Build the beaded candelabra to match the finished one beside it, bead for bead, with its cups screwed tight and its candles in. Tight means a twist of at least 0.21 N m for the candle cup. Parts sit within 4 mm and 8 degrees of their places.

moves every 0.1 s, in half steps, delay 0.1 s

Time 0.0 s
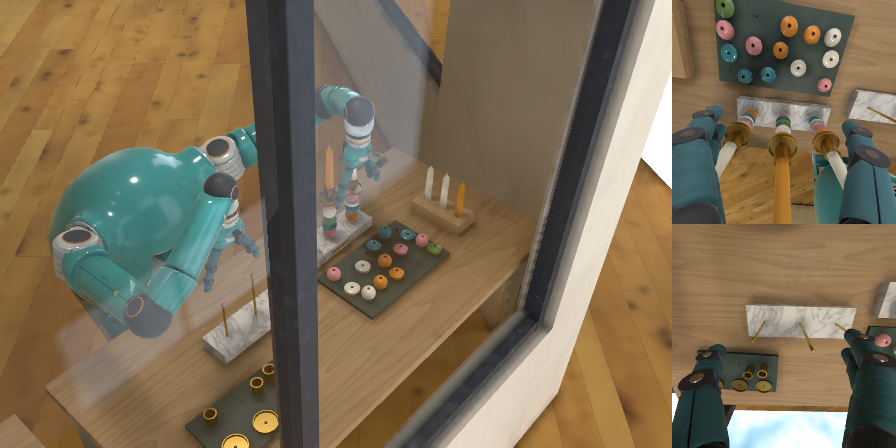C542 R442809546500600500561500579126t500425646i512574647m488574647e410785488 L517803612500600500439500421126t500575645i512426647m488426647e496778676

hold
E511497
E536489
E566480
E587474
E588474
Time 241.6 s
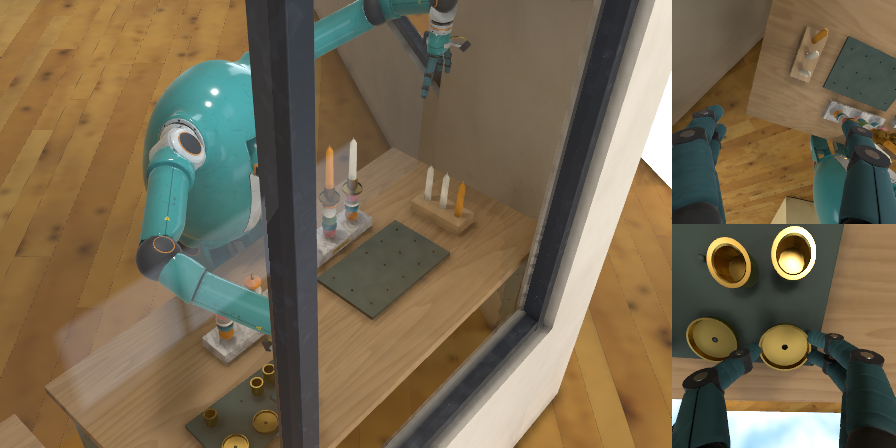C542 R480853491500600500561500579050t500466645i512533647m488533647e413768512 L570765684500600500456500410126t500575645i512426647m488426647e531740738

R500456500
R499454502500498500500
R499454508500494500500
R501456517500490500500e491472501
R502462530500484500500
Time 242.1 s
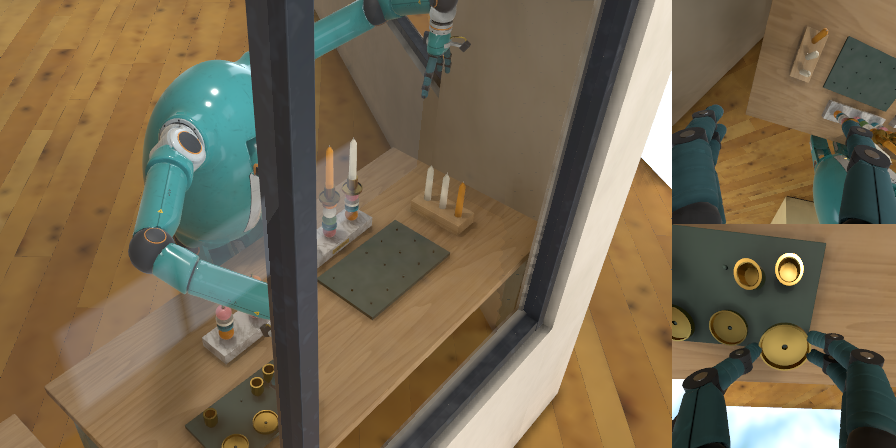C542 R480841492500600500559500581050t500466645i512533647m488533647e411763512 L570765684500600500456500410126t500575645i512426647m488426647e531740738

R504466544500478500500
R503474554502472501500
R504472556500468500500
R503474560500468500500
R503474560502468501500
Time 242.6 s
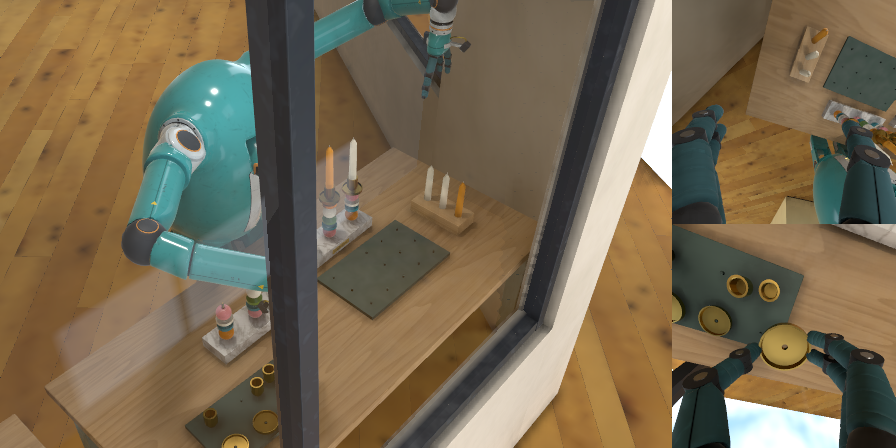C542 R481832505500600499537501593050t500466645i512533647m488533647e408757512 L570765684500600500456500410126t500575645i512426647m488426647e531740738

R505476561502468501500
R504476563500466500500
R502476562500468500500
R504478563502468501500
R504478563502468501500
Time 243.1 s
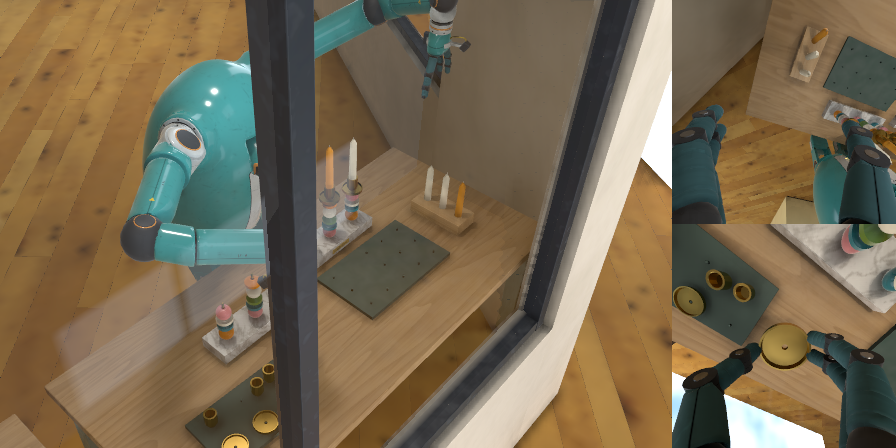C542 R481825522500600499507500600050t500466645i512533647m488533647e408755513 L570765684500600500456500410126t500575645i512426647m488426647e531740738

R502478562500468500500
R503476560500468500500e516490501
R503476560500468500500
R500478557502466501500
R496484556501466503500
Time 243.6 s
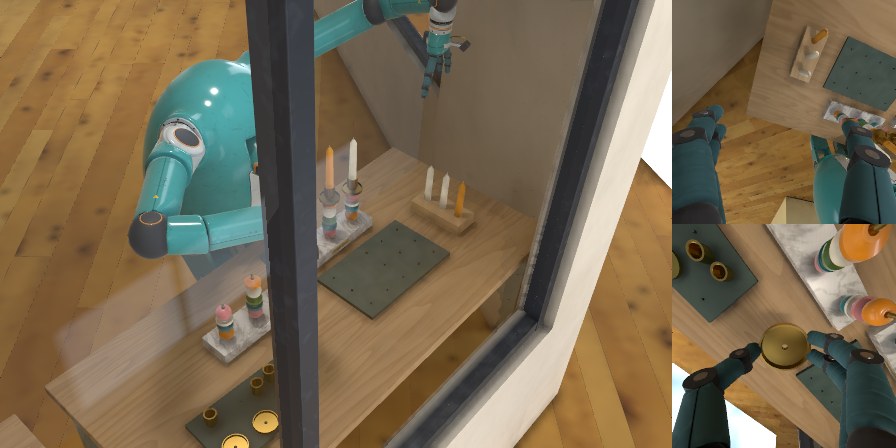C542 R482819539501600499476501597050t500466645i512533647m488533647e412753513 L570765684500600500456500410126t500575645i512426647m488426647e531739738

R491484552500468500500
R486488548500468500500
R479492544502468501500
R478492541502468501500
R476490539500468500500
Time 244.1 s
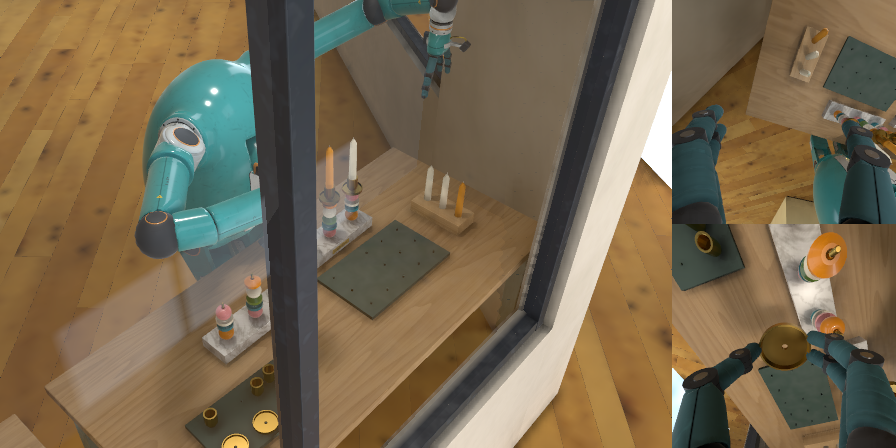C542 R478816553500600500447500585050t500466645i512533647m488533647e415753513 L570765684500600500456500410126t500575645i512426647m488426647e531740738

R478490539500468500500
R480492542500468500500
R480496542502468501500
R482498536502472501500
R483500532500474500500
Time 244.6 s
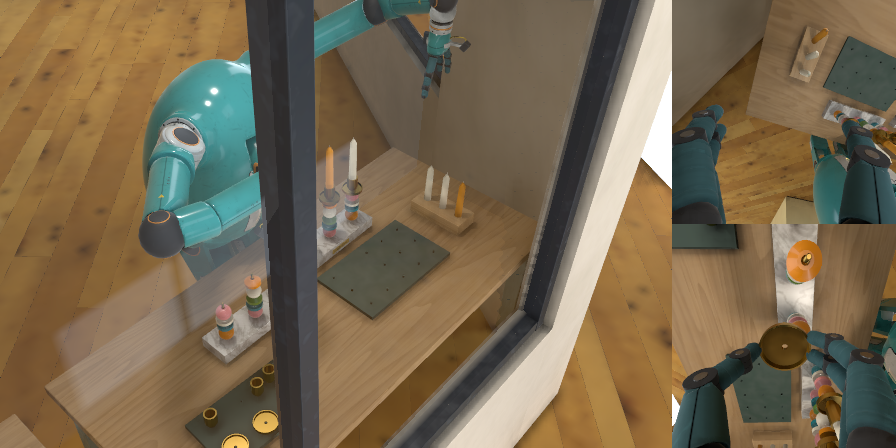C542 R473814564500600500424500565050t500466645i512533647m488533647e417753513 L570765684500600500456500410126t500575645i512426647m488426647e531739738

R487504525500480500500
R492508516500488500500
R496510507
R497508501501498503500
R500504500
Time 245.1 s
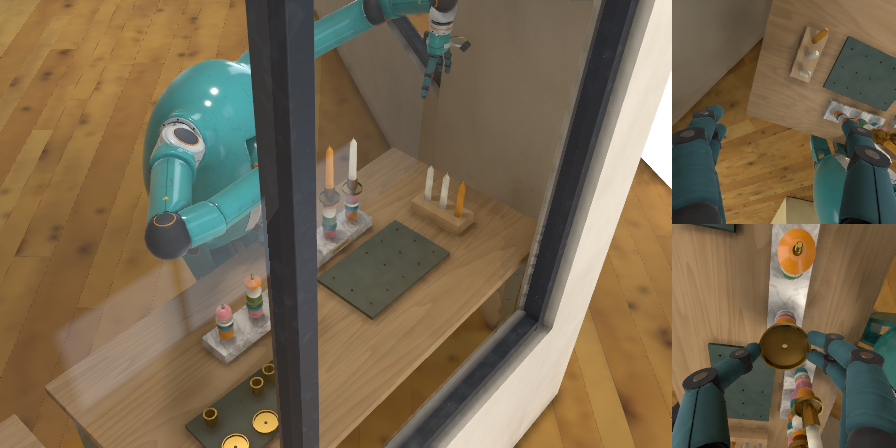C542 R470815568500600500416500554050t500466645i512533647m488533647e420754513 L570765684500600500456500410126t500575645i512426647m488426647e531740738

R500502500500500500500
R500500500
hold
hold
R500504500
R498508499
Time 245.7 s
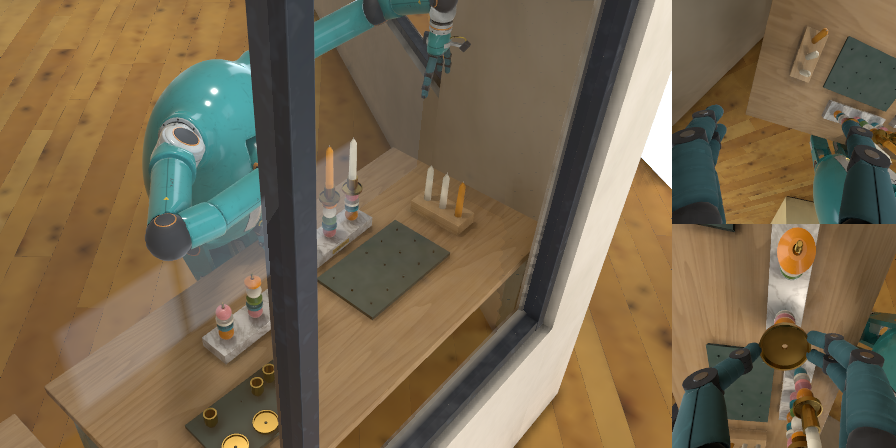C542 R470816568500600500416500554050t500466645i512533647m488533647e420754513 L570765684500600500456500410126t500575645i512426647m488426647e531739738

R498514499
R499518497
R498514499
R500510500
hold
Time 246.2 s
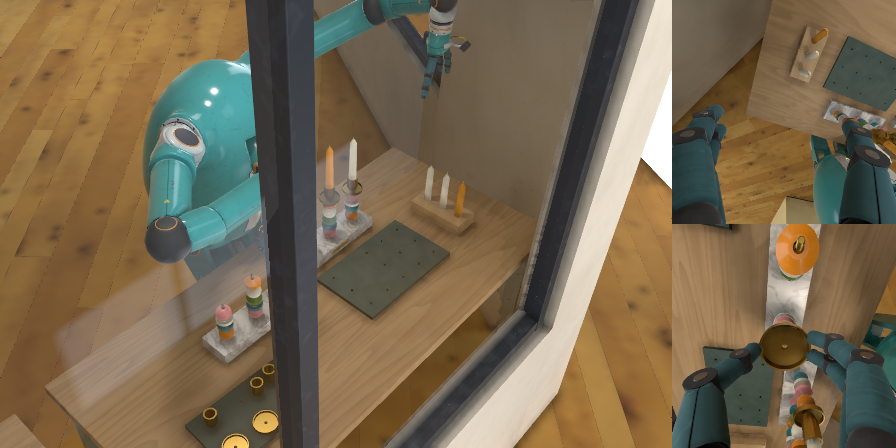C542 R470820568500600500416500554050t500466645i512533647m488533647e420756513 L570765684500600500456500410126t500575645i512426647m488426647e531740738

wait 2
R500500500
R498502499
R498504499
R498506499
R500506500
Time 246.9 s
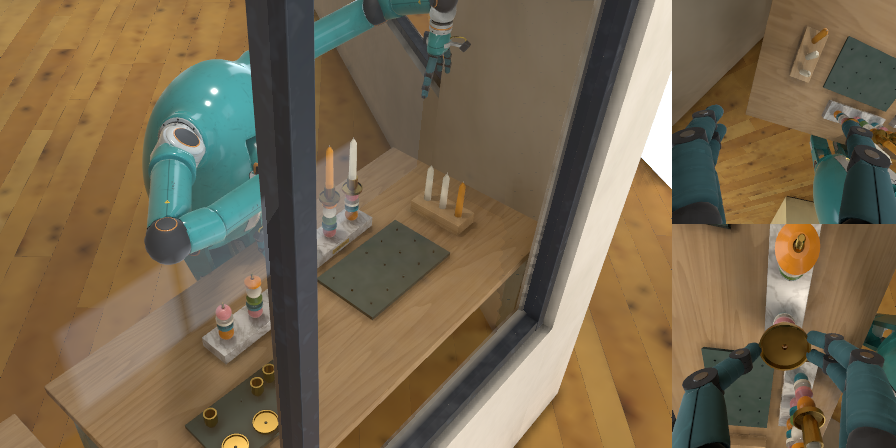C542 R470821568500600500416500554050t500466645i512533647m488533647e419757513 L570765684500600500456500410126t500575645i512426647m488426647e531740738

R500506500
hold
R498504499
R498506499e500496500
R498506499
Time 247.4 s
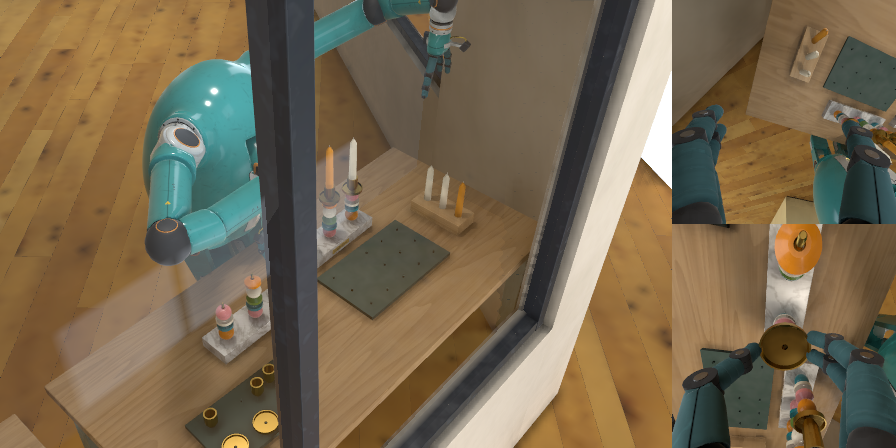C542 R469822568500600500416500554050t500466645i512533647m488533647e419758513 L570765684500600500456500410126t500575645i512426647m488426647e531740738

R500504500
R500504500
R501506498
R501506498
R500504500
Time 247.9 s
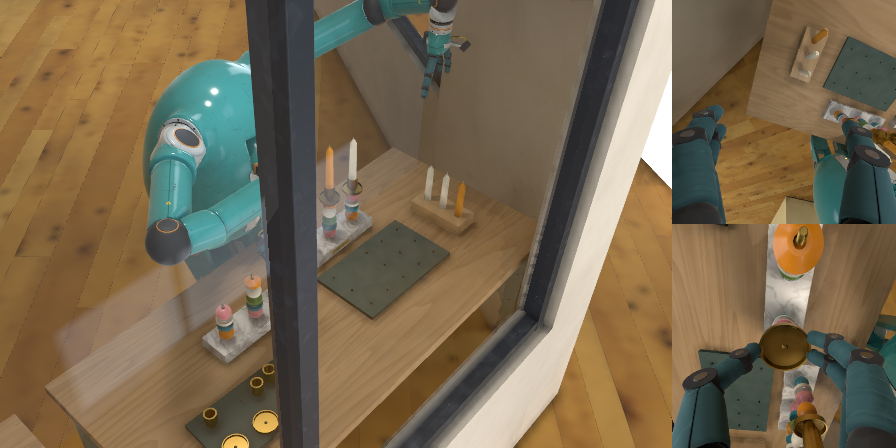C542 R469824568500600500416500554050t500466645i512533647m488533647e420758513 L570765684500600500456500410126t500575645i512426647m488426647e531740738

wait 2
Rt500507499i500494499m500494499
Rt500502500i500498500m500498500
Rt500499500i500501500m500501500
Rt500498500i500502500m500502500
Rt500497500i500504500m500504500
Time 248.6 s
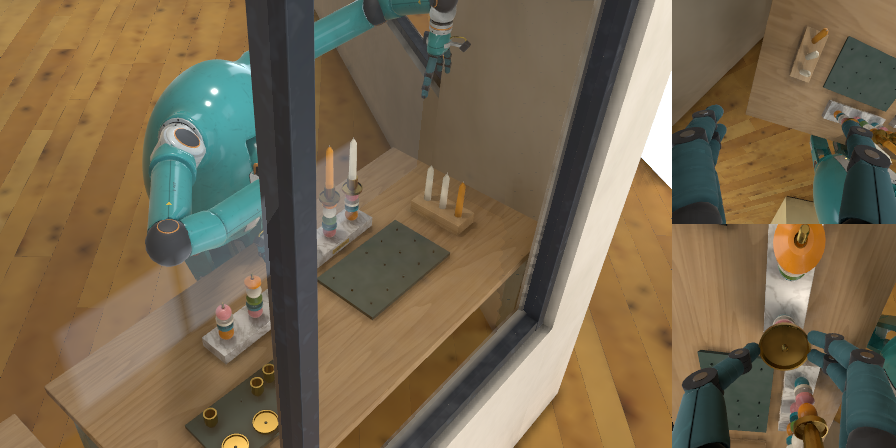C542 R469824568500600500416500554052t500465646i512534647m488534647e420758513 L570765684500600500456500410126t500575645i512426647m488426647e531740738

Rt500496500i500505500m500505500
Rt500496500i500505500
R500502500
hold
R500500500
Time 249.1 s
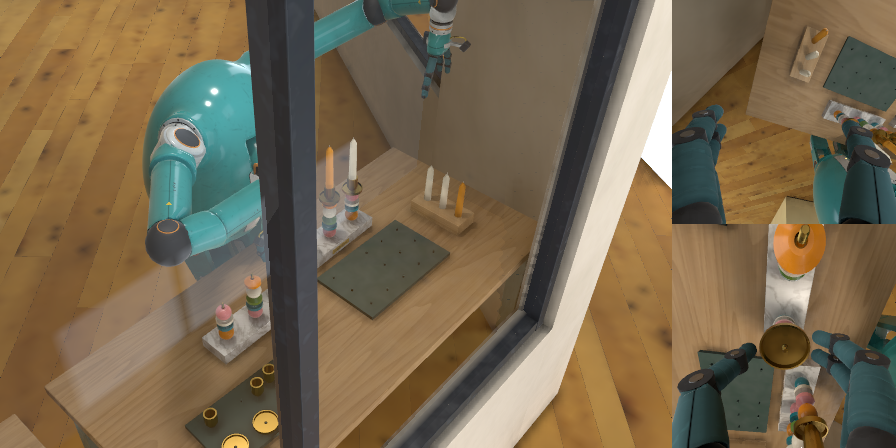C542 R469824568500600500416500554062t500460646i512539647m488539647e420758513 L570765684500600500456500410126t500575645i512426647m488426647e531740738

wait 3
R500494500
R500486500
R500474500
R501466498500502500500
R500466487500508500500
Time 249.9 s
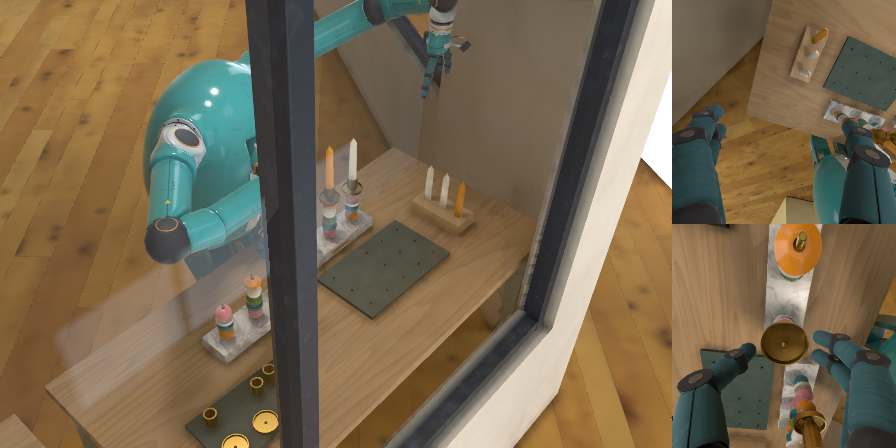C542 R469821568500600500416500554062t500460646i512539647m488539647e419756513 L570765684500600500456500410126t500575645i512426647m488426647e531740738

R499470477500514500500
R499480464500522500500
R500494451500528500500
R500500443500532500500
R503500442500532500500
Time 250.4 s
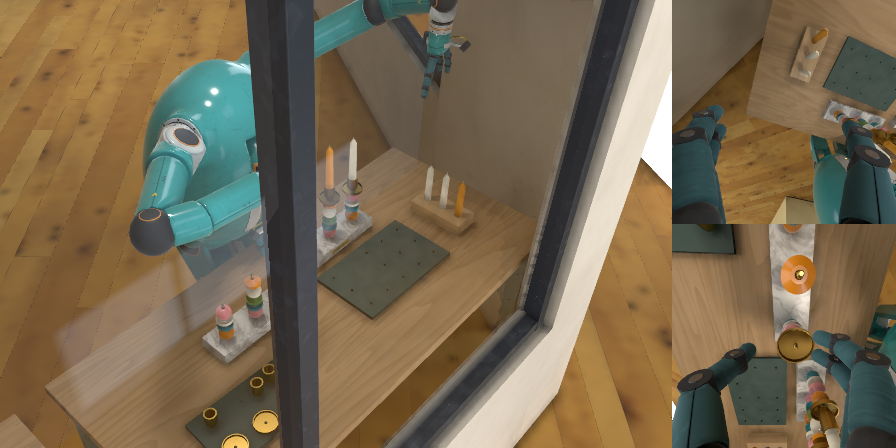C542 R469815560500600500426500567062t500460646i512539647m488539647e411751513 L570765684500600500456500410126t500575645i512426647m488426647e531740738

R503502442500534500500
R502502444500534500500
R502502444498534499500
R502500444498534499500
R500500443500532500500
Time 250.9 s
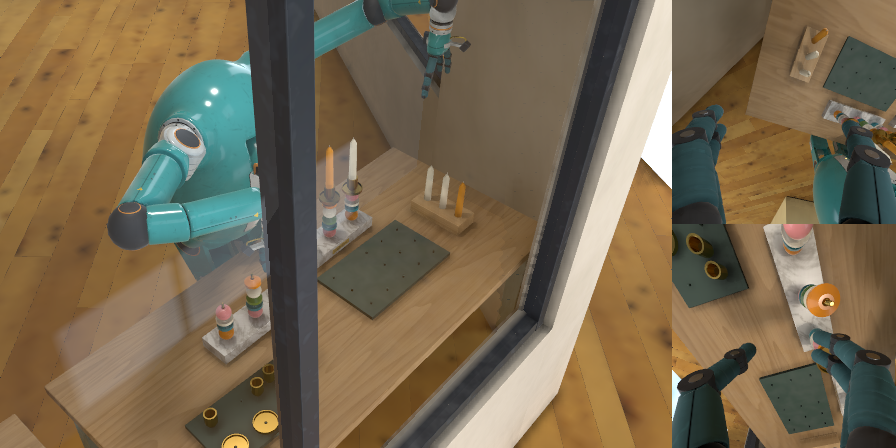C542 R470815544500600500451500587062t500460646i512539647m488539647e402748514 L570765684500600500456500410126t500575645i512426647m488426647e531740738

R500502443500534500500
R500502443498534499500
R499502441498534499500
R499504441500534500500
R501506441500532500500
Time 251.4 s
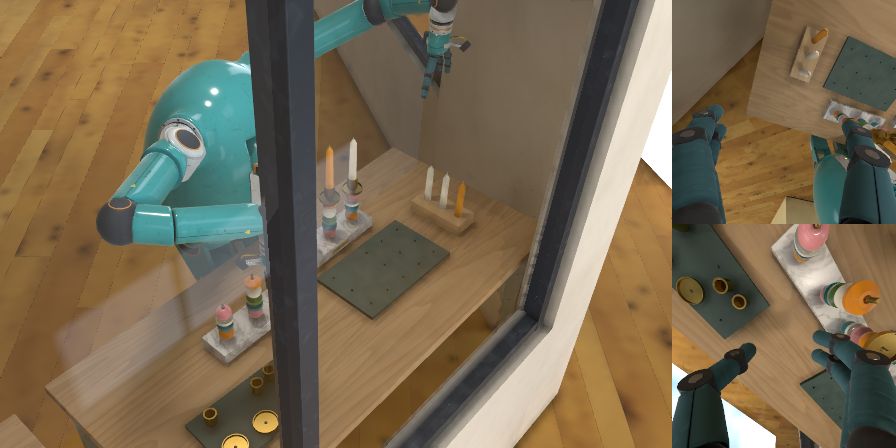C542 R470815528500600500481500598062t500460646i512539647m488539647e397746515 L570765684500600500456500410126t500575645i512426647m488426647e531740738

R500512439500532500500
R495520435500532500500
R493526432498532499500
R493530428498532499500
R493532428500532500500
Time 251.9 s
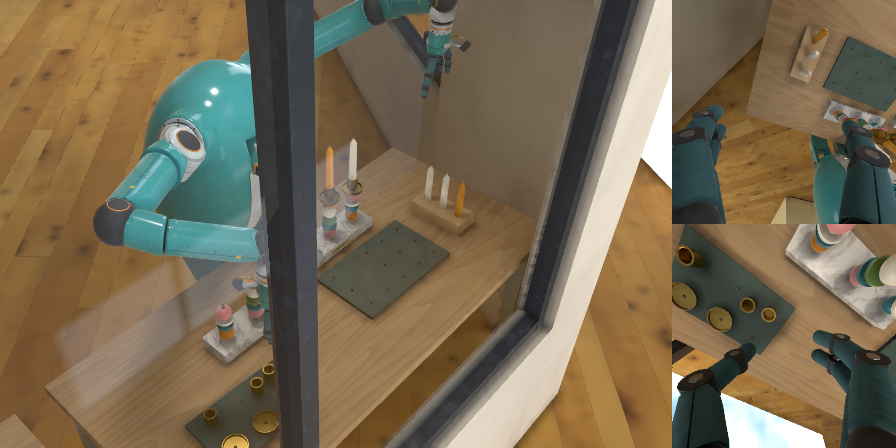C542 R469820510500600500513500599062t500460646i512540647m488539647e395747515 L570765684500600500456500410126t500575645i512426647m488426647e531740738

R493532426500532500500e509508497
R493534426498530499500
R493534426498530499500
R493534428498532499500
R494534430498530499500
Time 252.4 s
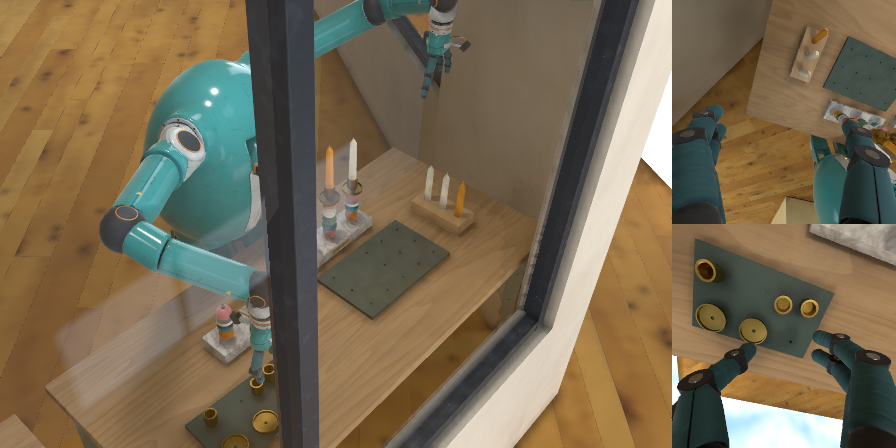C542 R467829490500600500542500591062t500460646i512540647m488539647e399751514 L570765684500600500456500410126t500575645i512426647m488426647e531740738

R493536441500526500500
R494538454500520500500
R495542471498512499500
R499544485498506499500
R498542493
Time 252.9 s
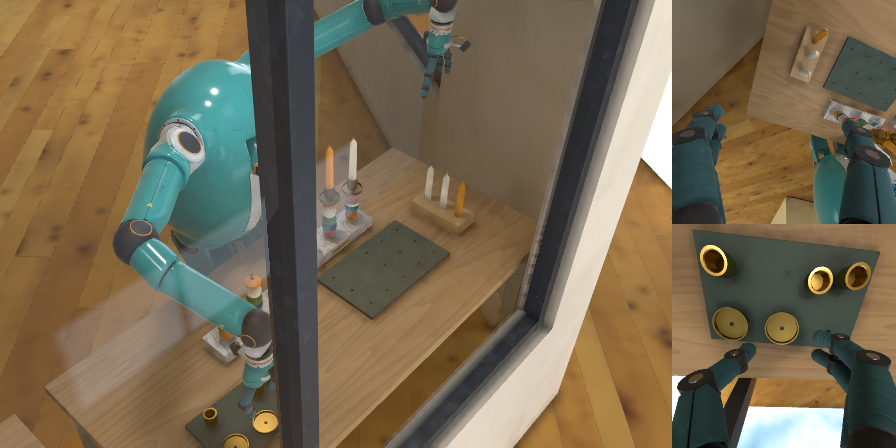C542 R465839476501600500560499580062t500460646i512540647m488539647e404759512 L570765684500600500456500410126t500575645i512426647m488426647e531740738

R499536497
R498526499
R499516502
hold
hold
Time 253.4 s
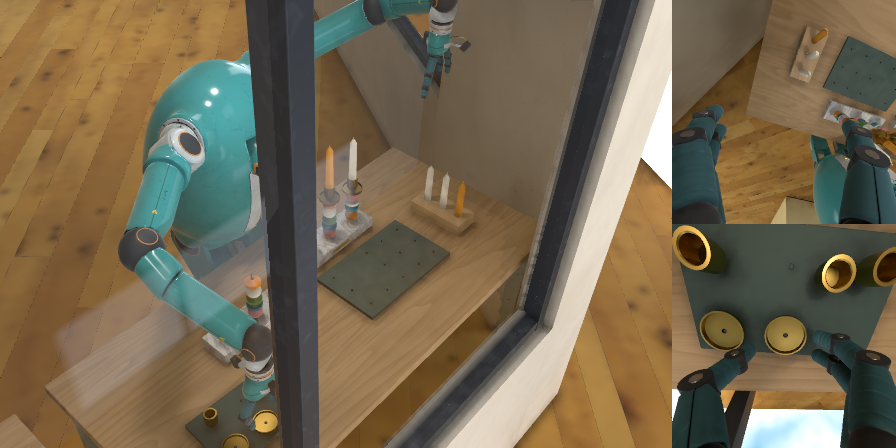C542 R465848475501600500561500579062t500460646i512540647m488539647e405763512 L570765684500600500456500410126t500575645i512426647m488426647e531740738

R500500500
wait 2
R500504500
R500508500
R500516500
R500524500499502502500
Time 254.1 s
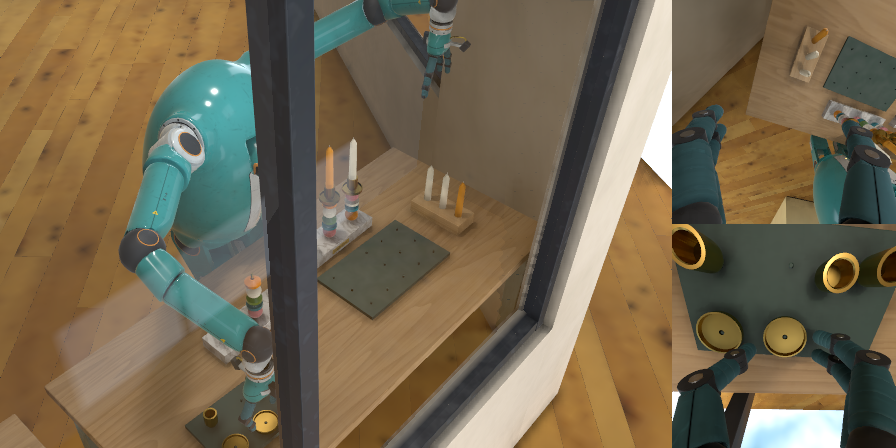C542 R465849475501600500561500579062t500460646i512540647m488539647e406763512 L570765684500600500456500410126t500575645i512426647m488426647e531740738

R503526499
R504524499
R502518501
R500512500
hold
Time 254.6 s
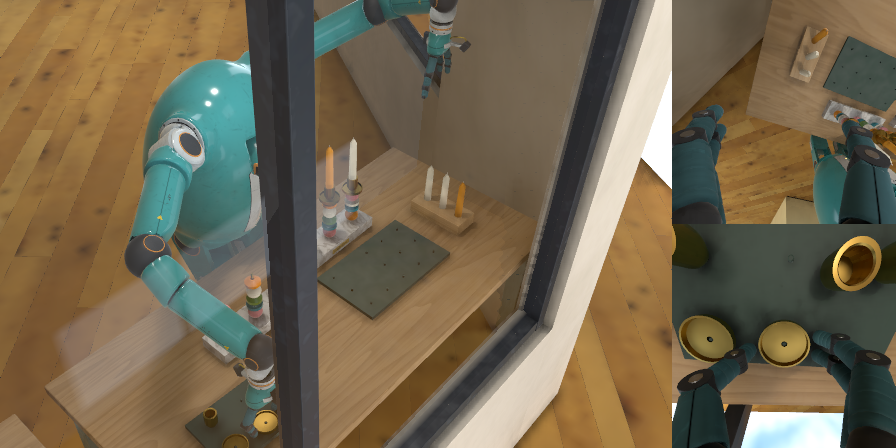C542 R465855475500600500562500579062t500460646i512540647m488539647e408767512 L570765684500600500456500410126t500575645i512426647m488426647e531740738

R500502500
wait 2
Rt500505500i500495500m500495500
hold
Rt500505500m500495500
Rt500505500i500495500m500495500
Rt500505500i500494500m500495500
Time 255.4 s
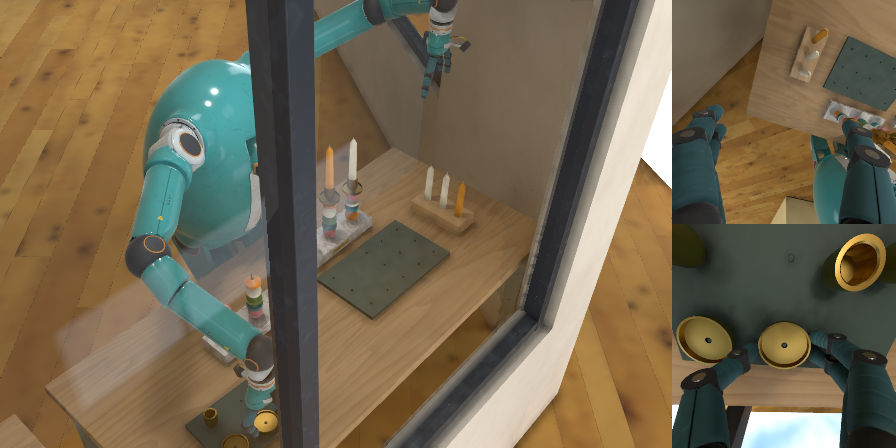C542 R465856475500600500562500579054t500464646i512536647m488535647e408767512 L570765684500600500456500410126t500575645i512426647m488426647e531740738

Rt500501500m500495500
Rt500502499i500498499m500499499
Rt500506499i500496499m500497499
Rt500511498i500494499m500495499
Ri500493499m500494499
Rt500510498m500493499
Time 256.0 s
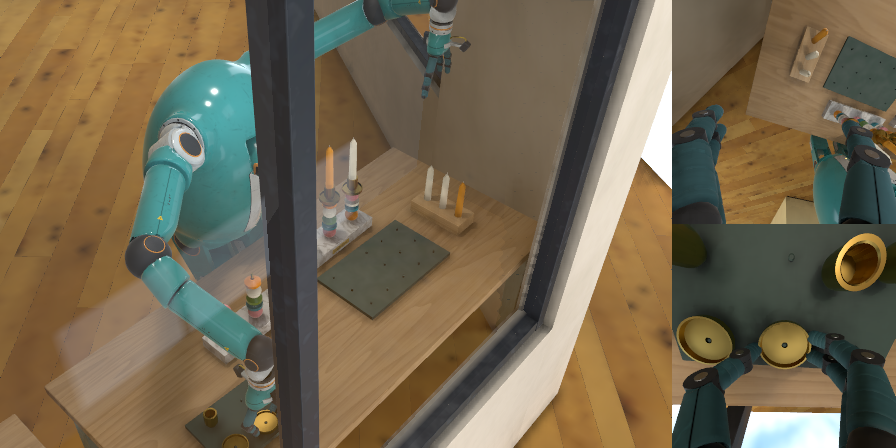C542 R465856475500600500562500579049t500466646i512534647m488532646e408767512 L570765684500600500456500410126t500575645i512426647m488426647e531740738

R500498500i500492498
R500494500
R500490500
R500486500
R500478500
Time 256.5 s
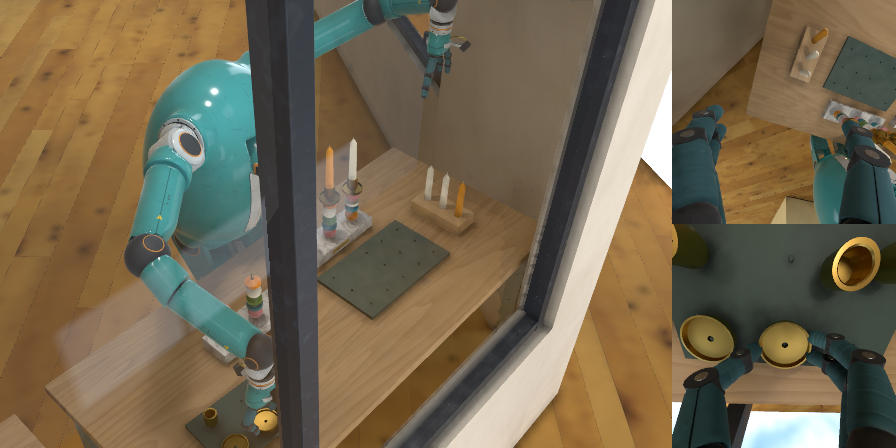C542 R465854475500600500562500579049t500467646i512533647m488532646e408767512 L570765684500600500456500410126t500575645i512426647m488426647e531740738

R500468500
R500460500e494474500
R501456503
R501452504500496500500
R497454509502492501500
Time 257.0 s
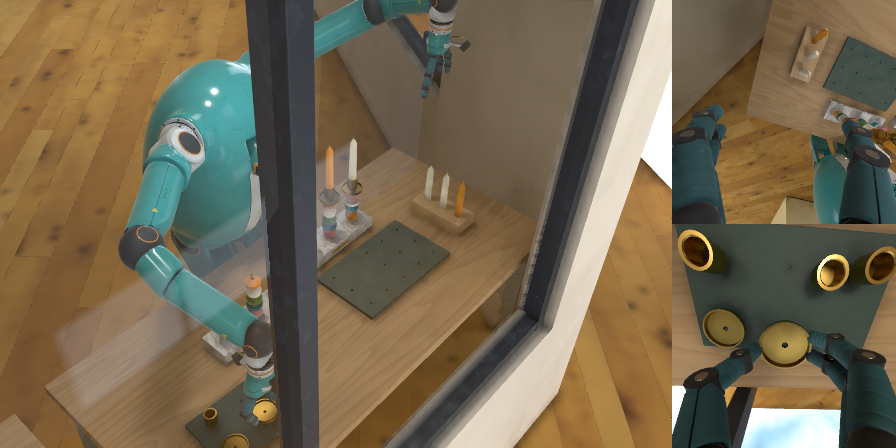C542 R465844475500600499561500579049t500467646i512533646m488532646e406761512 L570765684500600500456500410126t500575645i512426647m488426647e531740738

R493458515502488501500
R489464526500480500500
R487468533500474500500
R485470539500470500500
R485470545500468500500
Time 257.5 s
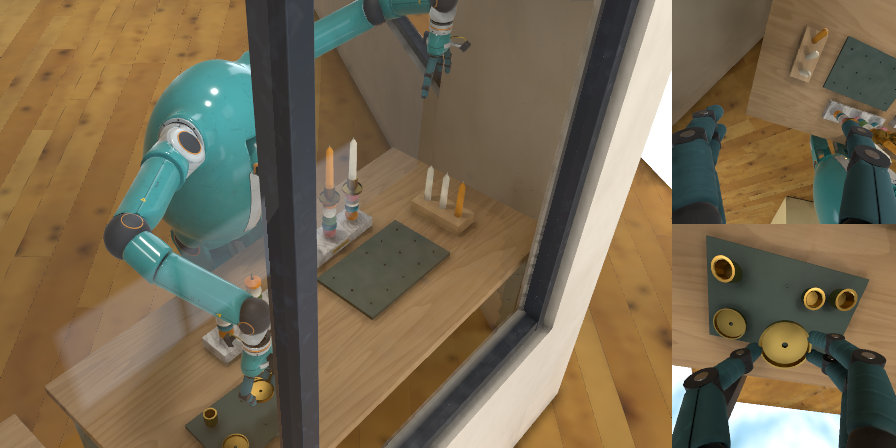C542 R463834482500600500546500589049t500467646i512533646m488532646e400754513 L570765684500600500456500410126t500575645i512426647m488426647e531740738

R483472545502468501500
R483472545502468501500
R483474545502468501500
R483474543502468501500
R483474543500468500500
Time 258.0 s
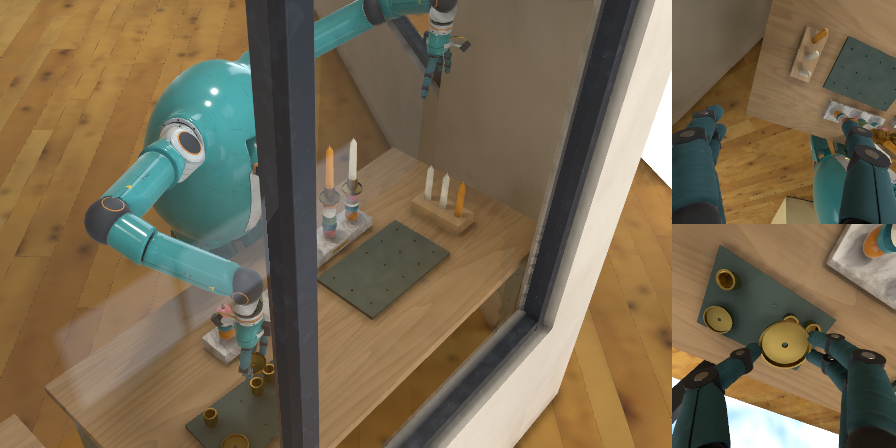C542 R458826494500600500517500599049t500467646i512533646m488532646e391747516 L570765684500600500456500410126t500575645i512426647m488426647e531740738

R483474543500468500500
R483474543502468501500
R481476544502468501500
R479478544500468500500
R476482545502468501500
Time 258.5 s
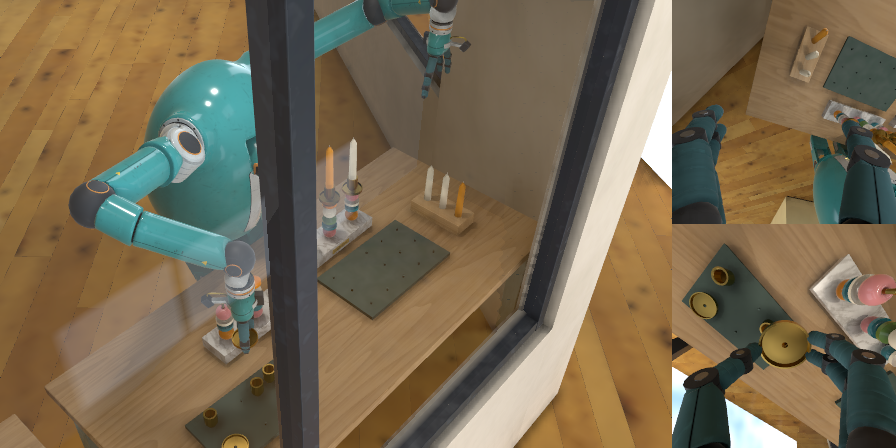C542 R453819506500600500486500599049t500467646i512533646m488532646e384740520 L570765684500600500456500410126t500575645i512426647m488426647e531740738

R473486548502468501500
R470488551500466500500
R470488551500468500500
R469490553502468501500
R470492551503468499500
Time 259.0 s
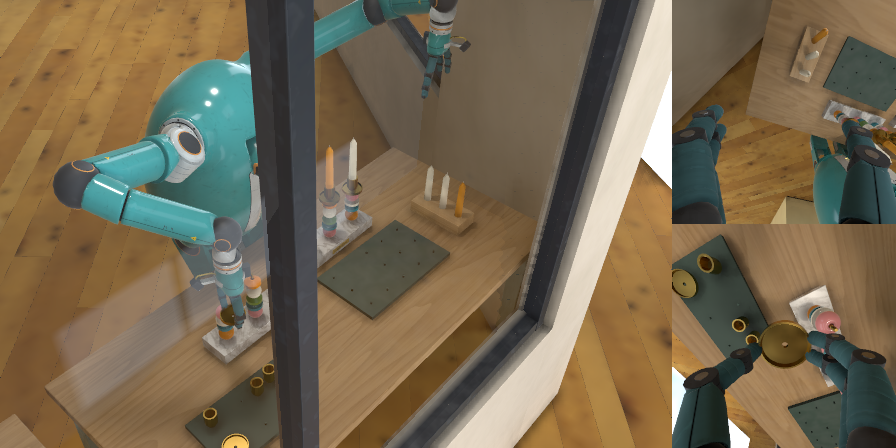C542 R446816520500600499456500590049t500467646i512533646m488532646e377732526 L570765684500600500456500410126t500575645i512426647m488426647e531740738

R471494547502470501500e473484525
R475496544502472501500
R480502535502476501500
R485504525500484500500
R491508514500492500500
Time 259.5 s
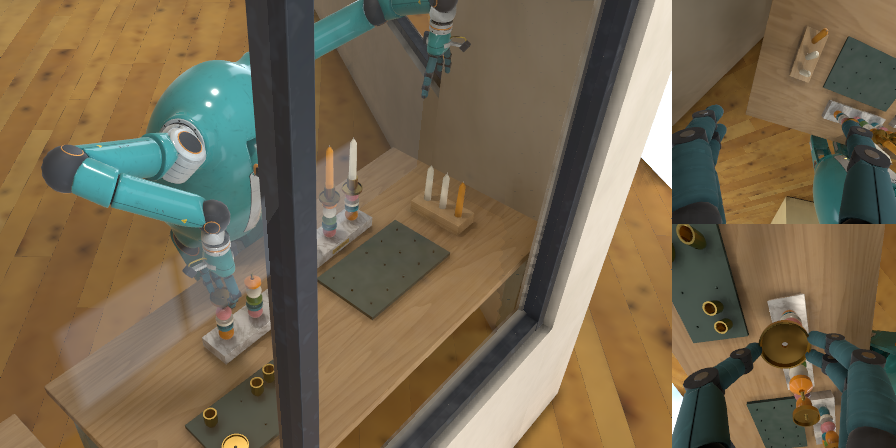C542 R439815531500600500434500575049t500467646i512533646m488532646e370727532 L570765684500600500456500410126t500575645i512426647m488426647e531740738

R496508505
R500506500
R500504500
hold
hold
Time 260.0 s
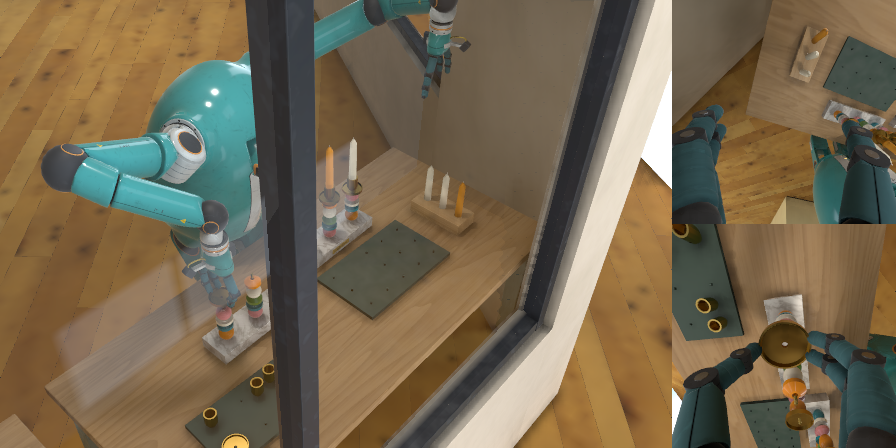C542 R438817533500600500433500574049t500467646i512533646m488532646e370727533 L570765684500600500456500410126t500575645i512426647m488426647e531740738

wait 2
R499504502
R499506502
R499506502
R499506502
R499506502500498500500
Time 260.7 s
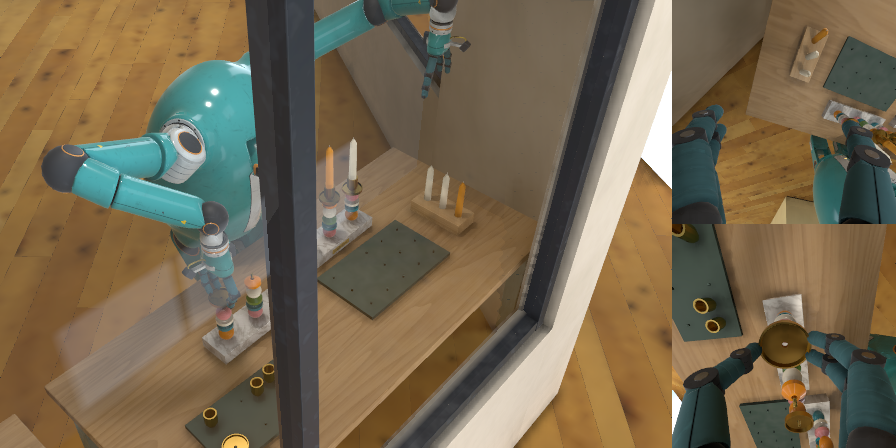C542 R438818533500600500433500574049t500467646i512533646m488532646e370727533 L570765684500600500456500410126t500575645i512426647m488426647e531740738

R499506502
R501506503
R499506502
R500506500
R501504498
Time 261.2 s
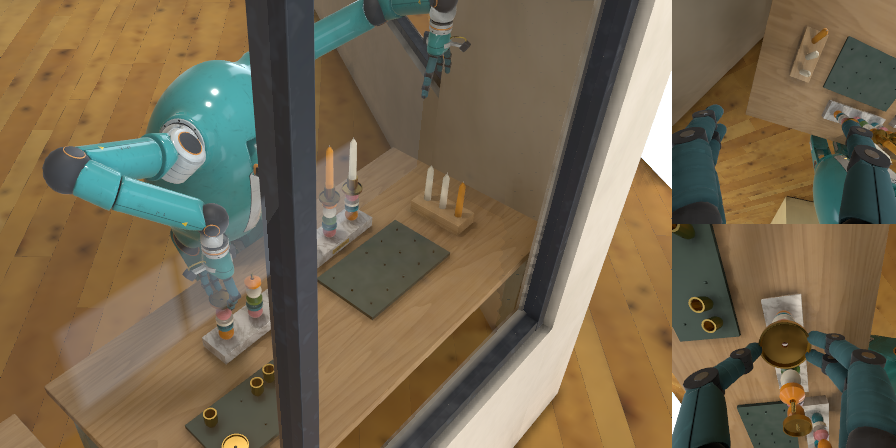C542 R438820534500600500432500574049t500467646i512533646m488532646e371728532 L570765684500600500456500410126t500575645i512426647m488426647e531740738

R501506498
R500506500
R500506500
R500506500
R500506500
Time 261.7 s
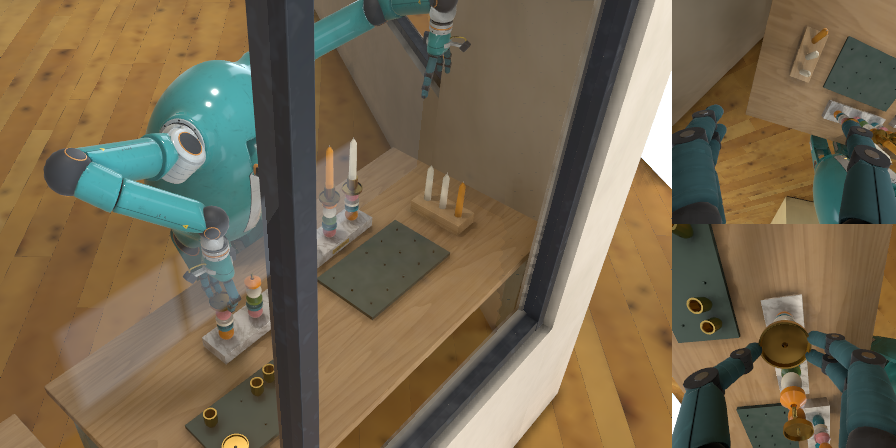C542 R438821533500600500432500574049t500467646i512533646m488532646e372728531 L570765684500600500456500410126t500575645i512426647m488426647e531740738

R500506500
R499506502
R500506500
R498506499
R498506499
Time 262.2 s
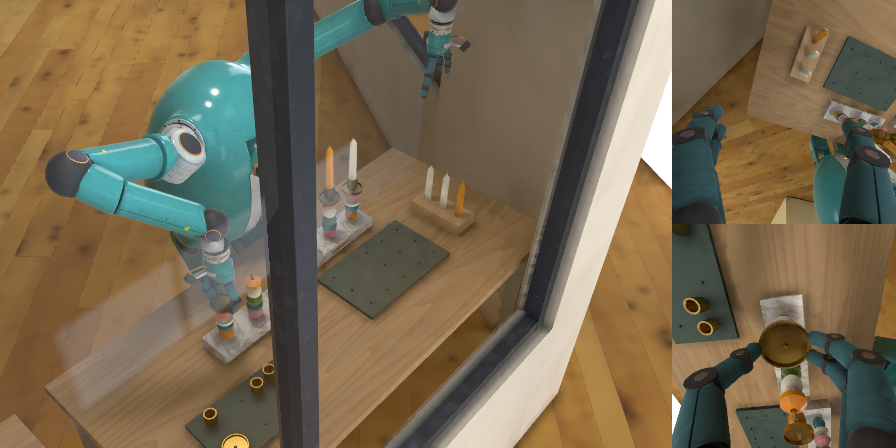C542 R438823533500600500432500574049t500467646i512533646m488532646e372729530 L570765684500600500456500410126t500575645i512426647m488426647e531740738

R500506500
hold
hold
R500500500
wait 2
Rt500505499i500496500m500497500
Rt500501500i500499500m500499500
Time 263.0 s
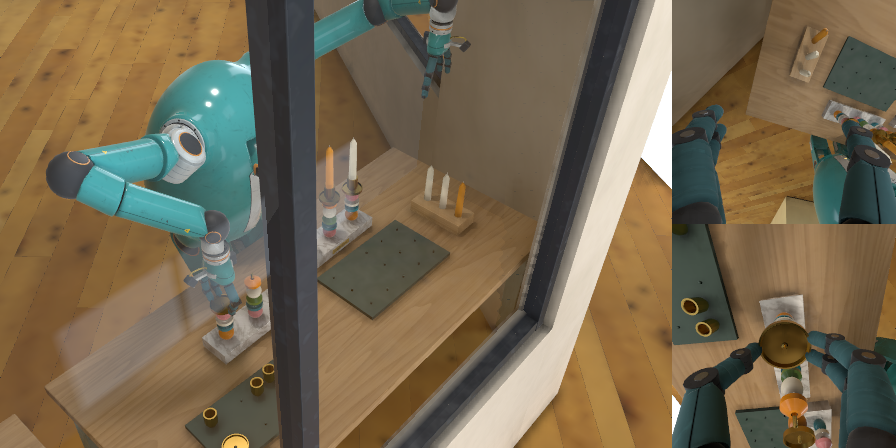C542 R438824533500600500432500574049t500467646i512533646m488532646e373729530 L570765684500600500456500410126t500575645i512426647m488426647e531740738

Rt500498500i500502500m500502500
Rt500497500i500503500m500503500
Rt500496500i500504500m500504500
Rt500495500i500505500m500506500
Ri500503500
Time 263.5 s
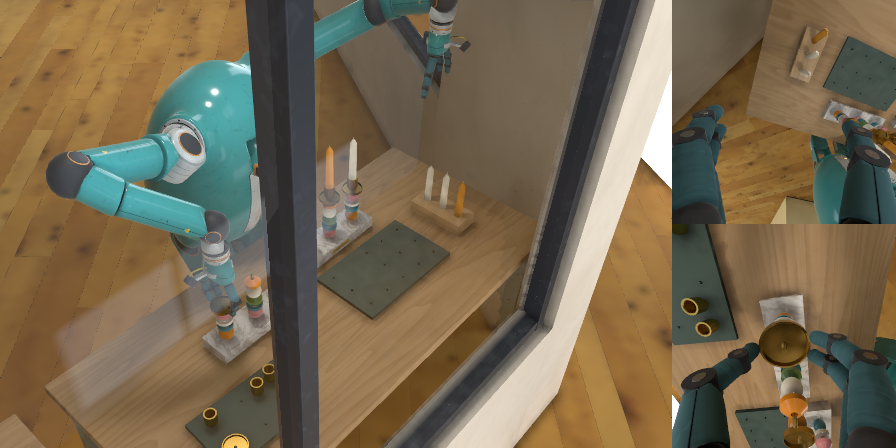C542 R438824533500600500432500574055t500464646i512536647m488535647e373729530 L570765684500600500456500410126t500575645i512426647m488426647e531740738

hold
hold
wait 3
R500494500
R502486501
R502474501
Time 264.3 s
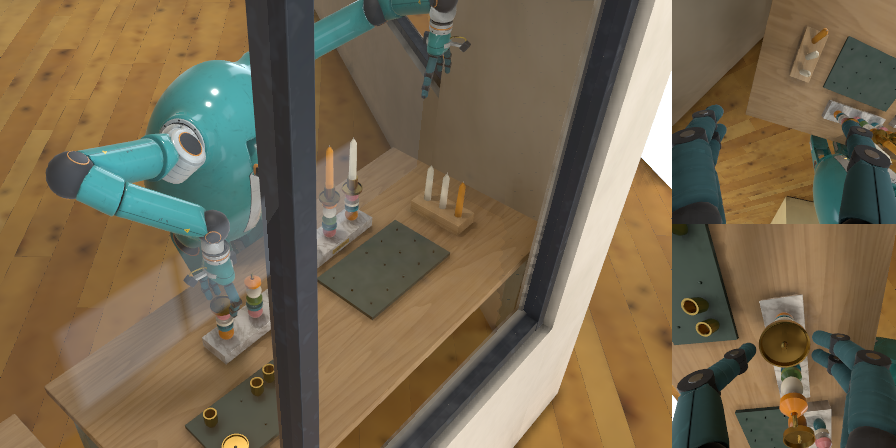C542 R438824533500600500432500574062t500460646i512539647m488539647e373729530 L570765684500600500456500410126t500575645i512426647m488426647e531740738

R501466496500502500500
R502466488500508500500
R504470476500514500500
R508480465500520500500
R511492455500526500500
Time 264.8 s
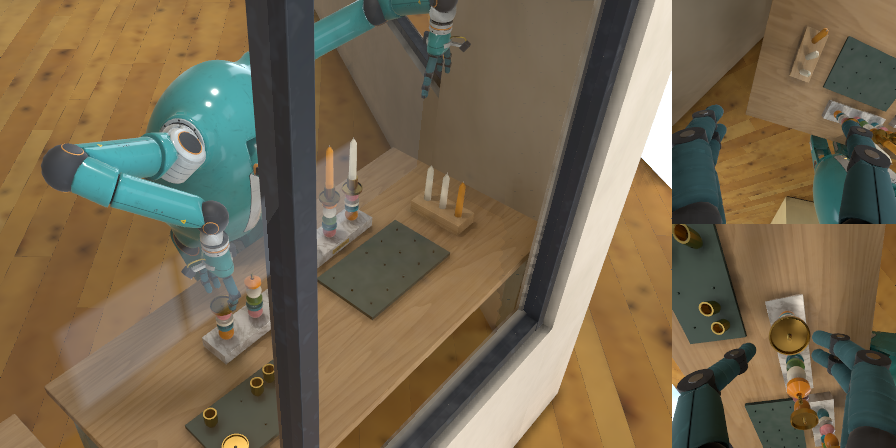C542 R439816531500600500437500577062t500460646i512539647m488539647e370727533 L570765684500600500456500410126t500575645i512426647m488426647e531740738

R513498448500532500500
R515500444500534500500
R514502446500534500500
R514504446500534500500
R514502446500532500500
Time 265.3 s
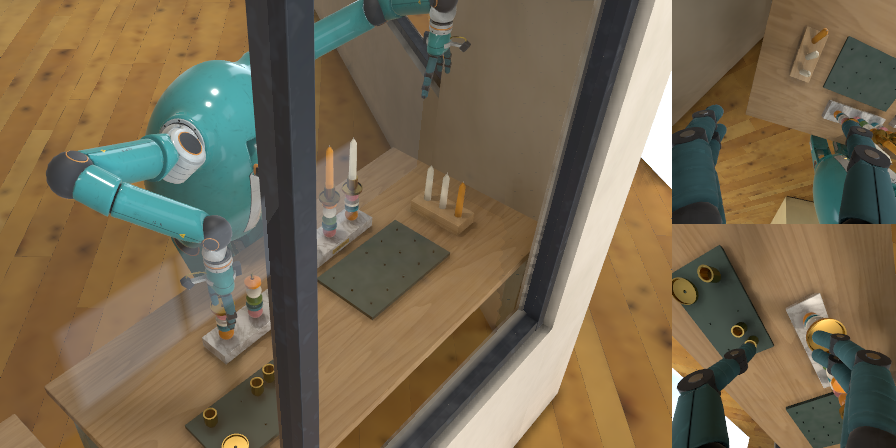C542 R442815517500600501462500592062t500460646i512539647m488539647e373729529 L570765684500600500456500410126t500575645i512426647m488426647e531740738

R512500445498532499500
R513500443498534499500
R515502442499534502500
R513506443499532502500
R511510442498534499500
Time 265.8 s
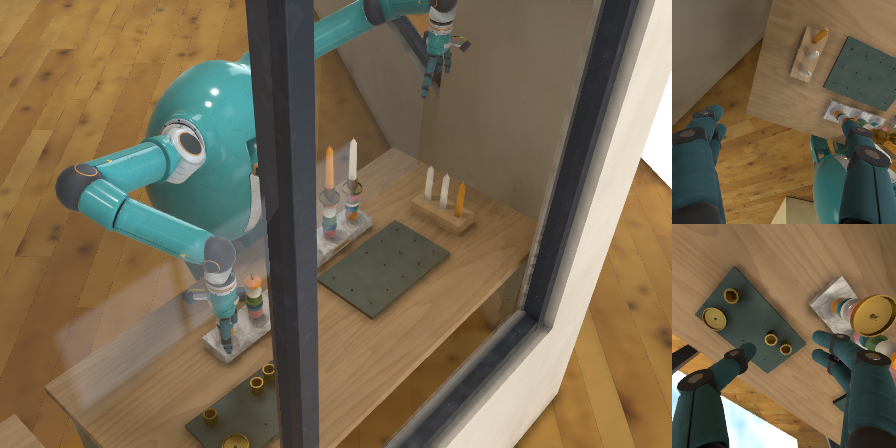C542 R446815501500600501493499600062t500460646i512539647m488539647e379734524 L570765684500600500456500410126t500575645i512426647m488426647e531740738

R510518440498534499500
R510526438498532499500
R509534436500532500500
R507540435500532500500
R505540436498532499500
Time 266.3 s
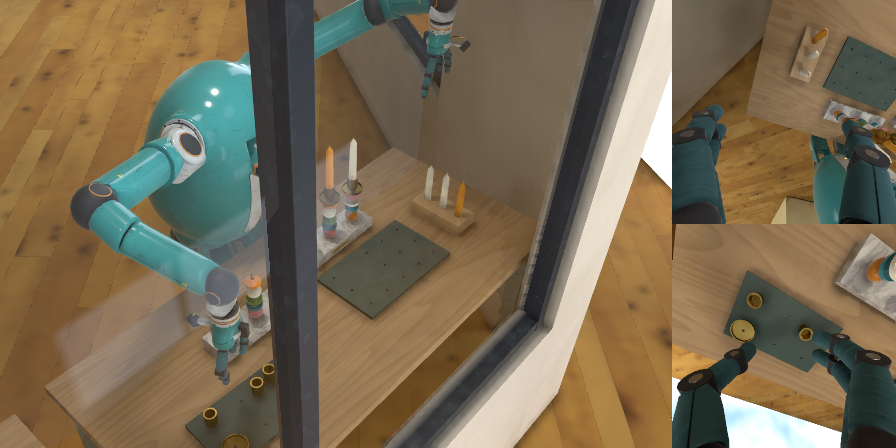C542 R449821484500600501524499597062t500460646i512539647m488539647e386742519 L570765684500600500456500410126t500575645i512426647m488426647e531740738

R503538435498532499500
R503540434498532499500
R505542434498530499500e543538485
R504542444497526501500
R503542459497520501500
